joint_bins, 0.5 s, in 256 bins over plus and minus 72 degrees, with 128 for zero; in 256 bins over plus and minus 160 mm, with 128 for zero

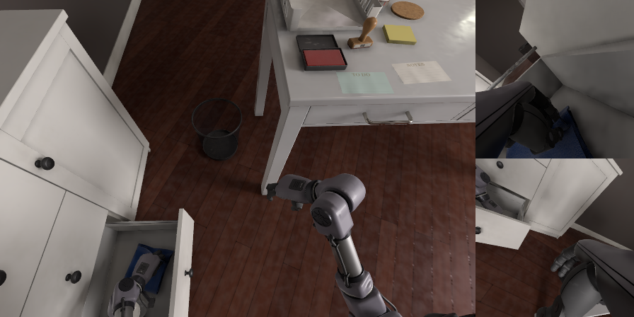R joints -11 10 139 30 -94 -24, 355 -223 487, 0 0 -100, 76 64 0, 60, tips 15 9 125, 24 84 125, 5 84 125, -11 40 66, -27 37 60. L joints -5 12 66 69 -35 -81, 368 275 140, 15 -8 -98, -80 57 -17, 1, tips 16 -41 122, 21 -58 125, 5 -56 124, -12 -41 57, -27 -38 52. Torso joints 50. Base. Head -20 62. Camera 221 -22 1145, 44 -16 -88, -34 -94 0

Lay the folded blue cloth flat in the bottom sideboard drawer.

128 128 128 128 128 128 160 128 128 128 128 128 128 128 128 128 128 128 128 128 128 128 127 126 134 113 126 142 0 128 128 128 128 128 128 128 129 128 128 126 127 128 127 127 128 128 128 128 128 128
